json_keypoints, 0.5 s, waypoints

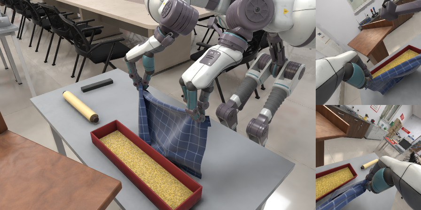R 876 -4 977, 0 -1 -100, 48 -88 0, 0, tips 20 51 153, 31 64 155, 5 61 155. L 904 262 1013, 0 0 -100, -100 5 0, 0, tips 19 -49 154, 29 -63 155, 5 -60 154. Base. Camera 1302 581 1363, -54 -64 -55, -76 65 -2
{"right": {"points": [876.3, -3.5, 1097.1, 871.0, 4.5, 977.0, 880.7, -13.0, 977.1], "thumb": [20.0, 51.5, 153.2], "index": [30.6, 63.8, 155.0], "middle": [5.0, 61.2, 154.8]}, "left": {"points": [904.7, 261.8, 1133.3, 894.2, 262.6, 1013.4, 914.2, 261.6, 1013.3], "thumb": [19.3, -48.5, 154.0], "index": [28.7, -63.0, 155.0], "middle": [5.4, -60.4, 154.2]}, "base": [0.0, 0.0, 0.000]}

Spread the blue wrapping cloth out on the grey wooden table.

{"right": {"points": [842.9, -3.2, 1084.2, 836.8, 4.6, 964.2, 847.3, -12.4, 964.3], "thumb": [24.4, 80.4, 140.6], "index": [28.5, 43.9, 146.6], "middle": [6.6, 50.9, 149.1]}, "left": {"points": [864.2, 261.9, 1114.1, 853.7, 261.7, 994.1, 873.7, 260.7, 994.1], "thumb": [25.2, -80.8, 140.6], "index": [28.0, -42.1, 145.4], "middle": [6.9, -52.2, 149.8]}, "base": [0.0, 0.1, 0.000]}
